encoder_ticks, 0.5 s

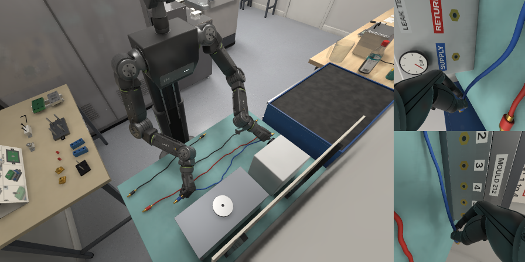R joints 9 13 -23 91 -36 -69 9, 528 -277 71, 6 -73 -68, 100 9 0, 0, tips 12 28 105, 14 44 106, 5 37 57, -8 35 50, -18 34 45. L joints 21 30 -47 90 -22 -76 26, 538 281 70, 10 73 -67, -99 13 0, 0, tips 12 -29 106, 14 -45 106, 5 -38 54, -8 -35 49, -18 -35 44. Torso joints 899. Base. Camera 824 -344 921, -53 32 -79, 58 81 -6
2155,2200,1789,3084,1636,1259,2149,0,12,28,105,14,44,106,5,37,57,-8,35,50,-18,34,45,2293,2384,1515,3071,1796,1183,2339,0,12,-29,106,14,-45,106,5,-38,54,-8,-35,49,-18,-35,44,899,0,0,2048

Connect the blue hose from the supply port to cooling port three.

2102,2310,1741,3248,1826,1369,1984,0,13,41,102,16,35,103,5,38,54,-8,36,48,-18,34,45,2254,2514,1481,3242,1867,1333,2231,0,13,-42,102,15,-35,102,5,-38,54,-8,-35,49,-18,-35,44,899,0,0,2048
